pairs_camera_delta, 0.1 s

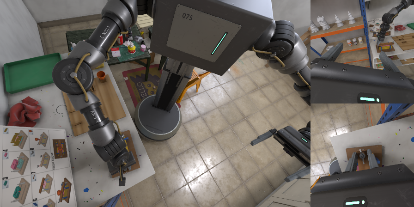R -146 320 679, -1 65 76, -89 34 -31, 30. L 359 171 434, -90 43 -3, -33 -64 69, 110. Camera 862, 14 -43 -89

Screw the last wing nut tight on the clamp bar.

R: position x=+0 y=+0 z=+0 rotation rx=+8.3 ry=-3.2 rz=+2.8 | L: position x=+0 y=+0 z=+0
